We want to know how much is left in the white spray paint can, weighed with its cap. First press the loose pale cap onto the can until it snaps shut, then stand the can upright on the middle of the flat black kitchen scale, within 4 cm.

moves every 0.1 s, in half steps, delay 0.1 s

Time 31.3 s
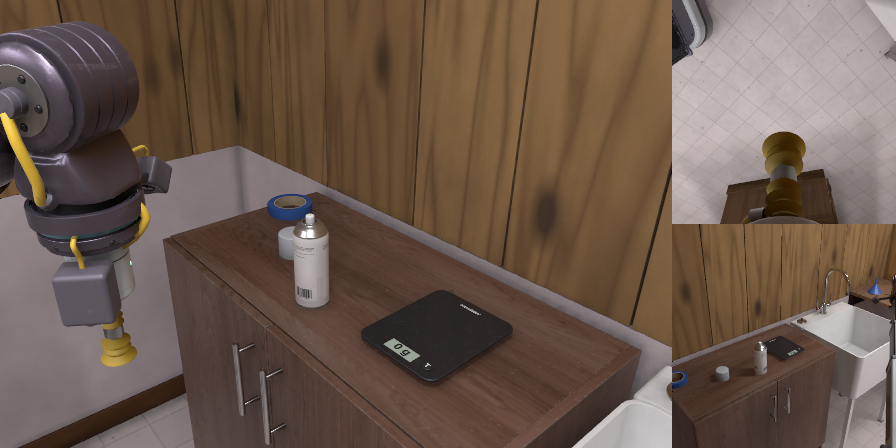C526 R463565331501600501599499511040e439530339

hold
R500500509
R500502521
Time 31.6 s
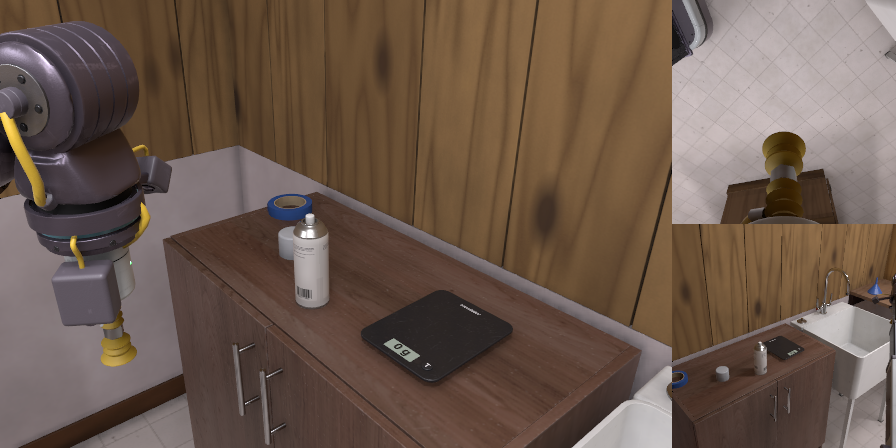C526 R463565332501600501599499511040e439530340

R499504539
R498506556
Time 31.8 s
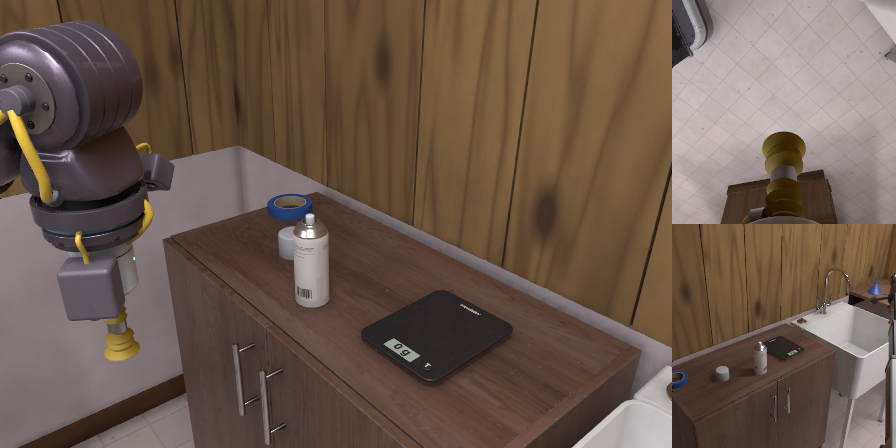C526 R463566335501600501599499512040e439531342

R499508578
R501508595
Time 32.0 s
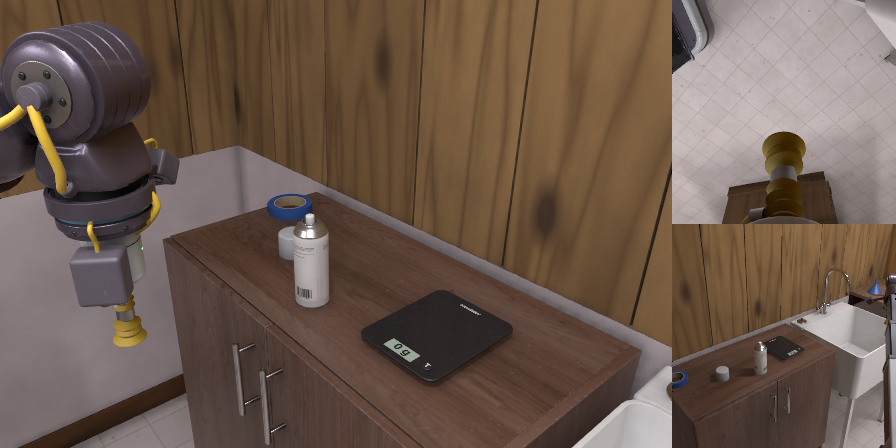C526 R463566341501600501599499512040e438531348

R502510608
R501510611
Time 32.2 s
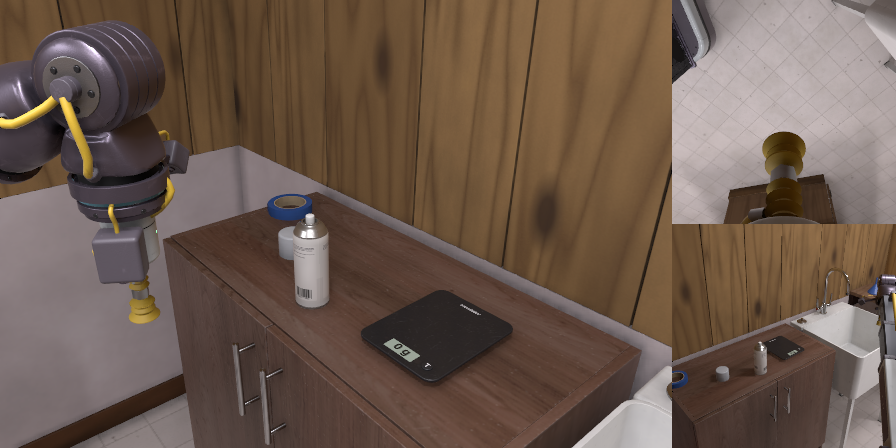C526 R463567351501600501599499512040e438532357

R498512610
R497512608
